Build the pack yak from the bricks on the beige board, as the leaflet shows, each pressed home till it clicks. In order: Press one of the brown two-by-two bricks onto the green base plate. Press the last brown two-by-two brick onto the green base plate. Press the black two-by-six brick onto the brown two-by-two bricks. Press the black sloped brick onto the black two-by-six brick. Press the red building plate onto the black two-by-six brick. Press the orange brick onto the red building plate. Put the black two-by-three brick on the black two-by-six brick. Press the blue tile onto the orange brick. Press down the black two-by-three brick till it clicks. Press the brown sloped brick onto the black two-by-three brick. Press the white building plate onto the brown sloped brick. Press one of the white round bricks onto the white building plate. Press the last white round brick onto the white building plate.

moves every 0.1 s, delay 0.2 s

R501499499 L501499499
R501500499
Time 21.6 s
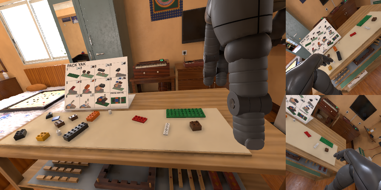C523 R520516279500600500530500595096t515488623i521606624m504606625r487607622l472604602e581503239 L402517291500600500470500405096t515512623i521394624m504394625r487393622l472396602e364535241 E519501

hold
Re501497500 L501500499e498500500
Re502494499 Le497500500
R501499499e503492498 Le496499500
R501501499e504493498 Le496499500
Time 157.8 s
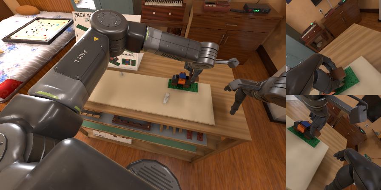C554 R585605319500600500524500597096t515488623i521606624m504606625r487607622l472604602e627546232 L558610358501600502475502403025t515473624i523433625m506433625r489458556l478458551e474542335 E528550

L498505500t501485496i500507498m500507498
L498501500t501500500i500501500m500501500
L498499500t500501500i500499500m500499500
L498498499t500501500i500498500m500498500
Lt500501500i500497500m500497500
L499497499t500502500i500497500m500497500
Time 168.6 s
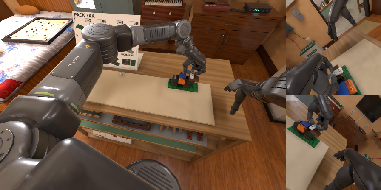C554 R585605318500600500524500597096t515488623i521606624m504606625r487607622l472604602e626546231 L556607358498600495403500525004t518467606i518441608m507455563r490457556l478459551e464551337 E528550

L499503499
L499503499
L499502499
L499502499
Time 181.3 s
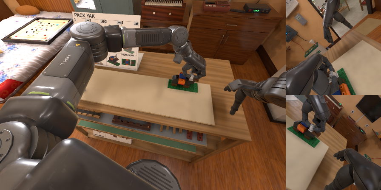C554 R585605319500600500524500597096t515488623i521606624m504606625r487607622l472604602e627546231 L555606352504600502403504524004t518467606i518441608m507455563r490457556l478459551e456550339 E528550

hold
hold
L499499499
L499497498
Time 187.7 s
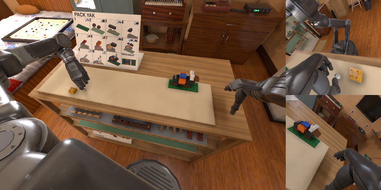C554 R585605319500600500524500597096t515488623i521606624m504606625r487607622l472604602e627546231 L412621355500600500446500584012t518473606i518434608m506457574r490460566l479461560e386553307 E528550

hold
hold
L500506499500499500500
L501513499
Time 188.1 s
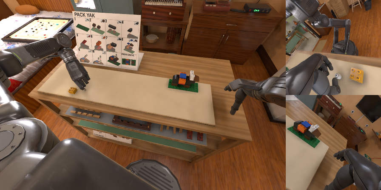C554 R585605319500600500524500597096t515488623i521606624m504606625r487607622l472604602e627546231 L413621355500600500446500584012t518473606i518434608m506457574r490460566l479461560e386553307 E528550

L501516499e503500503
L501515499
L500511499
L501508498
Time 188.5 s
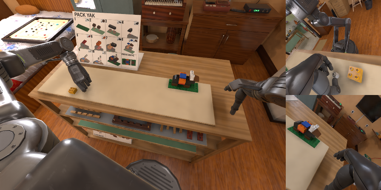C554 R585605319500600500524500597096t515488623i521606624m504606625r487607622l472604602e627546231 L413626355500600500445500584012t518473606i518434608m506457574r490460566l479461560e387554308 E528550

L501503499
hold
hold
Lt500497500i500503500
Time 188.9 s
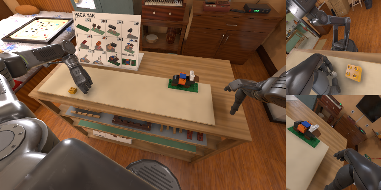C554 R585605319500600500524500597096t515488623i521606624m504606625r487607622l472604602e627546231 L413629355500600500445500584012t518473606i518434608m506457574r490460566l479461560e388555309 E528550

Lt500495500i501505500
hold
Lt500497500i501505500
Lt500498500i500505500
Li500505500
Lt500501499i500501499
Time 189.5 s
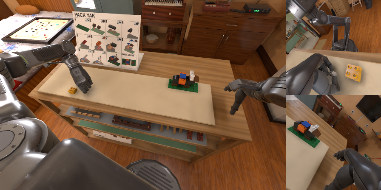C554 R585605319500600500524500597096t515488623i521606624m504606625r487607622l472604602e627546231 L413629355500600500445500584005t518468606i519439608m506457574r490460566l479461560e388555309 E528550

Lt500498498i500503497m500500499r500500498l500499498
Lt501495497i501505496m501500497r500500497l501500497
Ll501499497
Lt500494498i501507498m500500497r500500497l501499497
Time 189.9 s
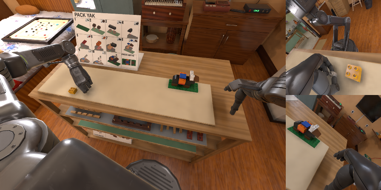C554 R585605319500600500524500597096t515488623i521606624m504606625r487607622l472604602e627546231 L413629355500600500445500584004t518468606i518441607m506457573r490460565l478461559e388555309 E528550

Li501507497m500500497r500500497
Li501508497m500500497l500500498
Lm500500497r500500497l500500498
hold
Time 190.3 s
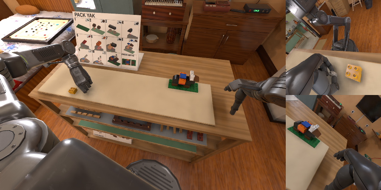C554 R585605319500600500524500597096t515488623i521606624m504606625r487607622l472604602e627546231 L413629355500600500445500584003t518467606i518441608m506457569r490460561l479460555e388555309 E528550

Lm500500497r500499497l500499498
hold
hold
L500496499m500499498r500499498l500499498
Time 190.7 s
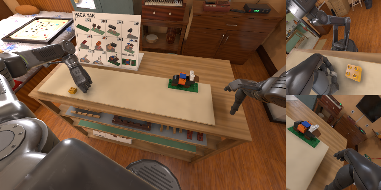C554 R585605319500600500524500597096t515488623i521606624m504606625r487607622l472604602e627546231 L413629355500600500445500584003t518467606i518441608m506457566r490459558l479459553e388555309 E528550

L500492499
L501487500
L501484500m500499499r499498499
L501479499
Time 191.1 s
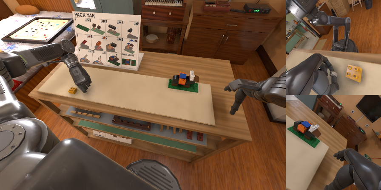C554 R585605319500600500524500597096t515488623i521606624m504606625r487607622l472604602e627546231 L413628355500600500445500584003t518467606i518441608m506456563r490458556l478458551e388554309 E528550

L501477499
L501483499
hold
hold
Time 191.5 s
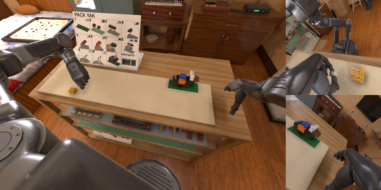C554 R585605319500600500524500597096t515488623i521606624m504606625r487607622l472604602e627546231 L414620356500600500445500584004t518467606i518441608m506455563r490457556l478458551e387553307 E528550

hold
L514497499500498500500
L530495500500495500500
L548493501500493500500
L558493503500492499500
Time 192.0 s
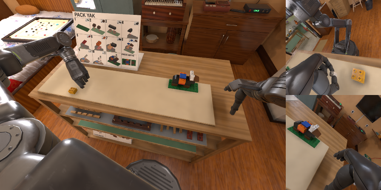C554 R585605319500600500524500597096t515488623i521606624m504606625r487607622l472604602e627546231 L415619356500600500444500583004t518467606i518441608m506455563r490457556l478458551e387553307 E528550

L565491503500491499500e514499516
L566490503500490499500e516498517
L565489503500490499500e518498518
L564490503500490499500
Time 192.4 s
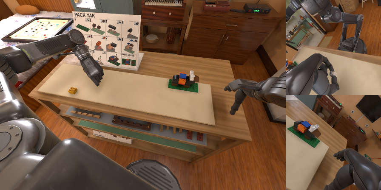C554 R585605319500600500524500597096t515488623i521606624m504606625r487607622l472604602e627546231 L436617357500600500436500577004t518467606i518441608m506455563r490457556l478458551e391553312 E528550

L565490502500490499500
L566490500500490499500
L565489500501490499500
L564488501501490499500e529497520
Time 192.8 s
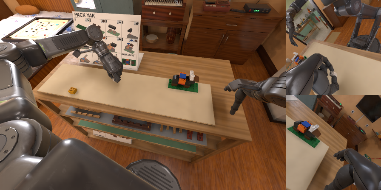C554 R585605319500600500524500597096t515488623i521606624m504606625r487607622l472604602e627546231 L462613358501600499426501567004t518467606i518441608m506455563r490457556l478458551e399553320 E528550

L565488502501490499500e534495521
L566489502500490499500e537496520
L566489503500491499500e541497519
L566489504500491499500e543497517
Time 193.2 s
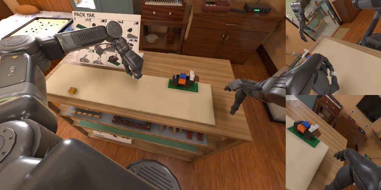C554 R585605319500600500524500597096t515488623i521606624m504606625r487607622l472604602e627546231 L488609359501600500418501557004t518467606i518441608m506455563r490457556l478458551e410552328 E528550

L566489504501490499500e545496515
L565489504501490499500e548496513
L564490503501490499500e548495510
L562491503501490499500e549495507
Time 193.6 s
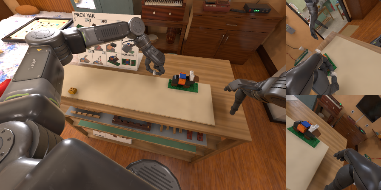C554 R585605319500600500524500597096t515488623i521606624m504606625r487607622l472604602e627546231 L514606361502600500411502545004t518467606i518441608m506455563r490457556l478458551e428551335 E528550

L562491503501490499500e554495505
L561490504500491499500e554495500
L555492503500492499500
L544495502501493499500
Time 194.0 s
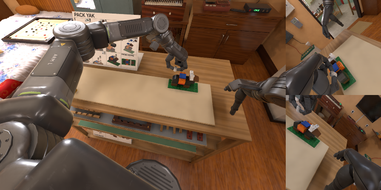C554 R585605318500600500524500597096t515488623i521606624m504606625r487607622l472604602e627546231 L539602362503600500406503533004t518467606i518441608m506455563r490457556l478458551e447549338 E528550

L527505501
L511513500501498500500
L502512500
hold
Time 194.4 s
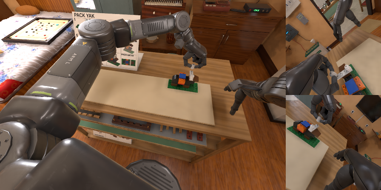C554 R585605318500600500524500597096t515488623i521606624m504606625r487607622l472604602e626546231 L557601363503600500403503524004t518467606i518441608m506455563r490457556l478458551e464549337 E528550

L499500500
hold
hold
hold
L498499499
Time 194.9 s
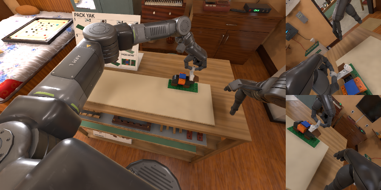C554 R585605318500600500524500597096t515488623i521606624m504606625r487607622l472604602e626546231 L558604364503600500403503524004t518467606i518441608m506455563r490457556l478458551e465550337 E528550

L497499500
L497499500
Li502508495
hold
hold
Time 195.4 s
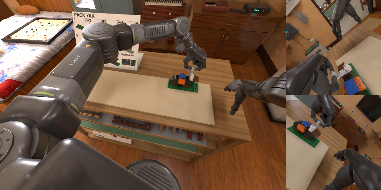C554 R585605318500600500524500597096t515488623i521606624m504606625r487607622l472604602e626546231 L558605364503600500403503524004t518467606i518441608m506455563r490457556l478458551e465550337 E528550

L499500499
L500502499500500499500
L500503500
L499503500
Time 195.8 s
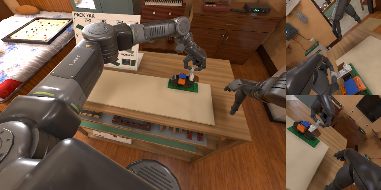C554 R585605318500600500524500597096t515488623i521606624m504606625r487607622l472604602e626546231 L558605364503600500403503524004t518467606i519441608m506455563r490457556l478458551e465551337 E528550

L499502500
L499502499
hold
hold
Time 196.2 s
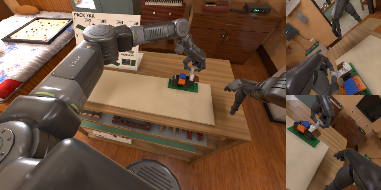C554 R585605318500600500524500597096t515488623i521606624m504606625r487607622l472604602e626546231 L558606364504600500403504524004t518467606i519441608m506455563r490457556l478458551e465552337 E528550

L499503499
L499505499
hold
hold
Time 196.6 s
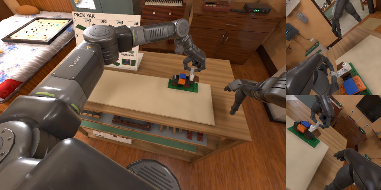C554 R585605319500600500524500597096t515488623i521606624m504606625r487607622l472604602e627546231 L558607364504600500403504524004t518467606i519441608m506455563r490457556l478458551e465552337 E528550

L499500499t500496499i501506497
L499499499t500499499i500502499
L499498499t500501500i500499500
Lt500502500
Lt500503500i500498500
Lt500503501i500498500
Lt500504500i500496500
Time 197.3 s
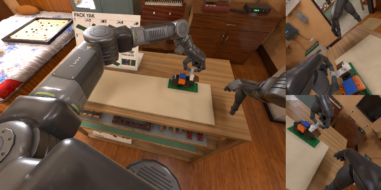C554 R585605319500600500524500597096t515488623i521606624m504606625r487607622l472604602e626546231 L558607364504600500403504524005t518468606i519440608m506455563r490457556l478458551e465552337 E528550

L498498499500499500500t500502500i499496500m500501504r500501502l500501501
L498492498500495500500t499507501i498492500m500502507r500502506l501502505
L498486498500489500500t499505500i498493500m500502508r500501504l500502504e489484501
L498486496500480500500m500500506r501503504l500500504e487476502
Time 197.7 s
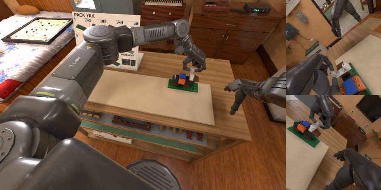C554 R585605318500600500524500597096t515488623i521606624m504606625r487607622l472604602e626546231 L558607364504600500403504524011t518472606i519436608m506455563r490457556l478458551e465552337 E528550

L497491495500471500500m500499505r500502504l500501504e486470501
L497495494499467500500l501501504e490465498
L498495495499466500500r500500502
L498495495499466500500r500500502l501500502
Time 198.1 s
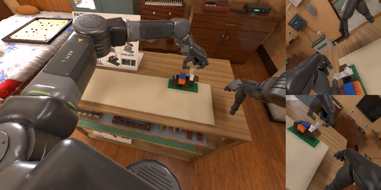C554 R585605318500600500524500597096t515488623i521606624m504606625r487607622l472604602e626546231 L557603363503600501400503499019t517477606i517429608m506457572r490460562l478460556e460544338 E528550

L498495494499466501500r500499502e514464490
L498496493499466501500e514475491
L498496494499465500500e517483492
L498497495499464500500e520488492
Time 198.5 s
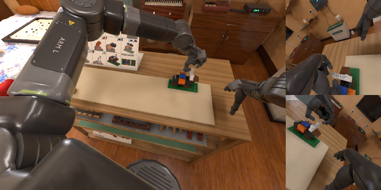C554 R585606319500600500524500597096t515488623i521606624m504606625r487607622l472604602e627546231 L557602361502600501411502455019t517477606i517429608m506456574r490460565l479461560e461528335 E528550

L498494496500464500500
L497495495500466501500
L498496495500468501500
L499500496499475500500e519506497
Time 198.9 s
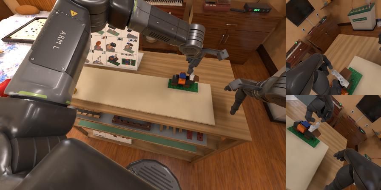C554 R585605318500600500524500597096t515488623i521606624m504606625r487607622l472604602e626546231 L556600359501600501442501419019t517477606i517429608m506456574r490460566l479461560e468522332 E528550

L499505497499483500500e511512501
L498508499e506513503
L498509499500497501500e502514504
L499508500e499512504
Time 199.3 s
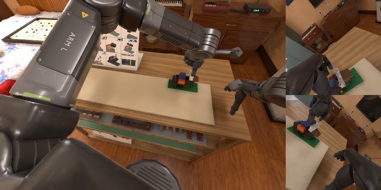C554 R585605319500600500524500597096t515488623i521606624m504606625r487607622l472604602e626546231 L556600358500600500474500404019t517477606i517429608m506456574r490460566l479461560e474523330 E528550

L498508499500500500500e498513505
L498508499
Li500499501
Lt500501501
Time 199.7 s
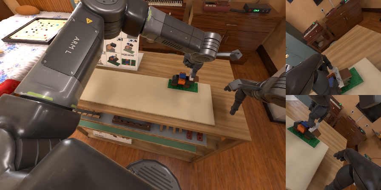C554 R585605319500600500524500597096t515488623i521606624m504606625r487607622l472604602e627546232 L556603358500600501476501403019t517477606i517430607m506456574r490460566l479461560e475527332 E528550

hold
Lt500501502
L498506499i500499502
L498501499
L498497499i499498502
L498492499i499498502
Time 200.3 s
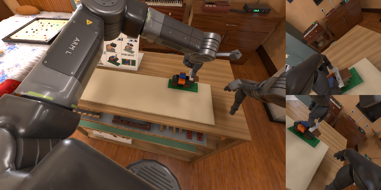C554 R585605319500600500524500597096t515488623i521606624m504606625r487607622l472604602e627546232 L556603359500600501476501403019t517477606i517429607m506456574r490460566l479461560e474528332 E528550

L496486499500502500500t499506501i499494501
L491479498500505500500t498510503i498490503
L480476498500511500500t498513510i499486511
L464477498500520500500t499513514i499485516e448485505
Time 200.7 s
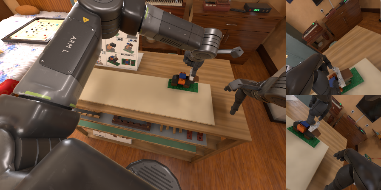C554 R585605318500600500524500597096t515488623i521606624m504606625r487607622l472604602e626546231 L555599358499600500475500403024t516480608i516425609m506456574r490460566l479461560e473526332 E528550

L451478498500528500500t501510513e430488504
L444479498500532500500t503506507e420494500
L444480498499532500500t502503503
L449480498499530500500
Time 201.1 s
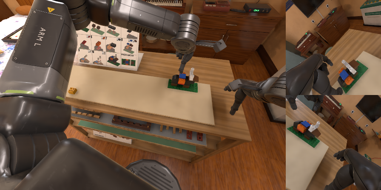C554 R585605319500600500524500597096t515488623i521606624m504606625r487607622l472604602e626546231 L540590357499600501448501415049t516496623i515408625m506456574r490460566l479461560e454521333 E528550

L457483498499526500500
L468488498500520500500t498501500
L478492499500514500500
L489496499
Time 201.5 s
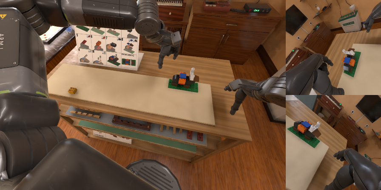C554 R585605319500600500524500597096t515488623i521606624m504606625r487607622l472604602e627546231 L522583357500600501420500441050t517498625i515408625m506456574r490460566l479461560e427523330 E528550

hold
hold
hold
hold
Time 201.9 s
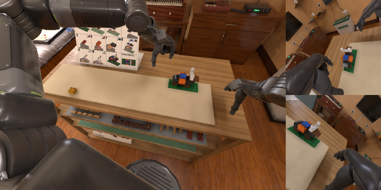C554 R585605319500600500524500597096t515488623i521606624m504606625r487607622l472604602e627546231 L518582356500600501415501448051t515498625i515408625m506456574r490460566l479461560e420525329 E528550

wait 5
L500499498
hold
hold
hold
hold
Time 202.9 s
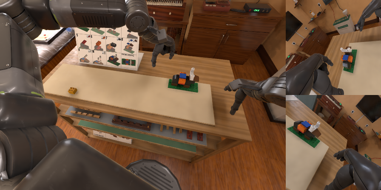C554 R585605319500600500524500597096t515488623i521606624m504606625r487607622l472604602e627546231 L518582356500600501415500448051t515498625i515408625m506456574r490460566l479461560e420525329 E528550

hold
hold
hold
hold
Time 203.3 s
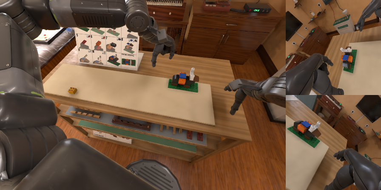C554 R585605319500600500524500597096t515488623i521606624m504606625r487607622l472604602e627546231 L518582356500600501415500448051t515498625i515408625m506456574r490460566l479461560e420525329 E528550

hold
hold
hold
hold
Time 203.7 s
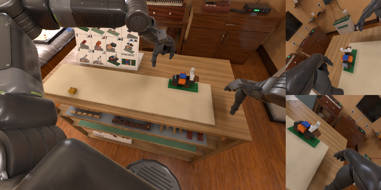C554 R585605319500600500524500597096t515488623i521606624m504606625r487607622l472604602e627546231 L518582356500600501415500448051t515498625i515408625m506456574r490460566l479461560e420525329 E528550

done
